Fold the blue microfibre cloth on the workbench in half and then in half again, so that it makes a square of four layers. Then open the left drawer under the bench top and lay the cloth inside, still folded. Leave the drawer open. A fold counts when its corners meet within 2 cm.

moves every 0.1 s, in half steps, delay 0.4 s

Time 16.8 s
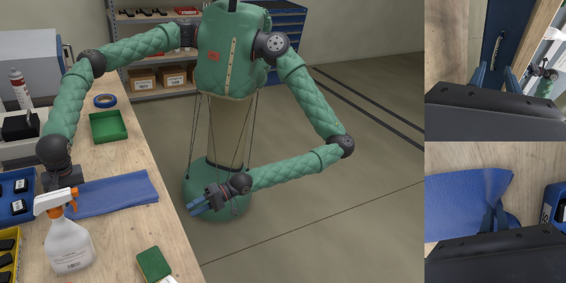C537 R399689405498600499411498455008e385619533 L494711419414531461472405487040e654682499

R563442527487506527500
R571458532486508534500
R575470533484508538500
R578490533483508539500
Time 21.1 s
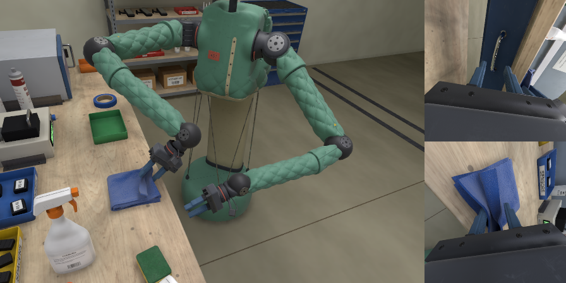C537 R456681429435571474430430485038e400604523 L492712418414531461472405487040e652683498

R453492476522492451500 L460510488
R448502473522490448500 L466508488
R446508471523490449503 L470508490
R451516473520492455500 L476506493
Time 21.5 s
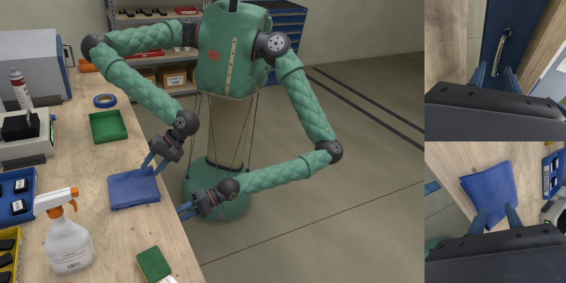C537 R458673429447582478421443479042e397601525 L482716415413531461472405487040e642688496

R453516476517494461500 L480504494
R463514483513496470500 L483500497
R479508490509496480500 L489500500
R490502499 L496498501
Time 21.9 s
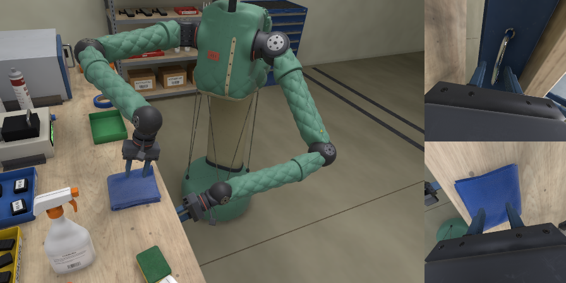C537 R447674422480598491408479467045e387609531 L475719412414531461472405487040e635690493

R497498503500500497500
R500496503 L499496504
hold
hold
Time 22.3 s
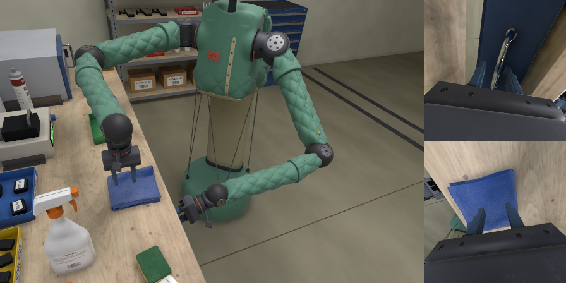C537 R440677418500600500407500463045e385617533 L472720411414531461472405487040e631690492

R497498503
R499504504 L499498504500502500460
R500512506
R503524506500502500500 L499496504
R504538507
